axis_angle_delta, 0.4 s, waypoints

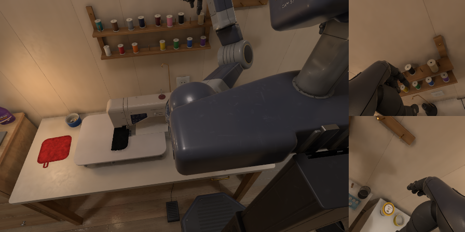R 488 -347 1377, 0 0 -100, 100 0 0, 96, tips 15 -12 123, 21 106 124, 4 106 125, -13 107 122, -28 104 102. L 590 107 1439, 9 -8 -99, -96 -26 -7, 26, tips 15 -17 125, 16 -72 125, 6 -43 74, -10 -40 66, -21 -39 59. Base. Camera -203 277 1749, 64 -5 -77, -13 -99 -4

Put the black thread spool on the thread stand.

right position: 0.0 0.0 0.1; rotation: 0.71 0.54 0.46 0.1
left position: 2.8 1.2 -0.5; rotation: -0.31 -0.32 0.89 27.3; gripper: 2.6; thumb: 0.0 -0.1 0.0; index: 0.0 -0.3 0.0; middle: 0.0 0.0 0.1; little: 0.0 0.0 0.1
base: 0.0 0.0 0.0
